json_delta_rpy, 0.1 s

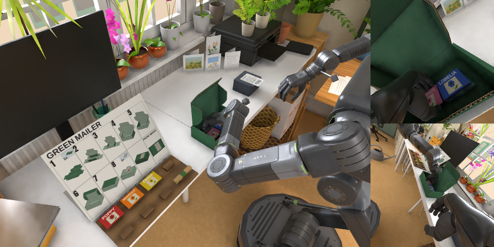R 296 -245 877, 11 13 -99, 64 75 17, 31, tips 15 24 124, 21 70 126, 4 70 125, -13 71 122, -28 72 109. L 497 48 763, 0 1 -100, -100 2 0, 46, tips 14 -16 124, 21 -76 125, 4 -77 125, -13 -75 121, -28 -73 109. Base. Camera 52 760 1609, 48 -54 -69, -76 -65 -2

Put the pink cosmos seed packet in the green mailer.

{"right": {"grip": 0.33}, "left": {"grip": 0.33}}
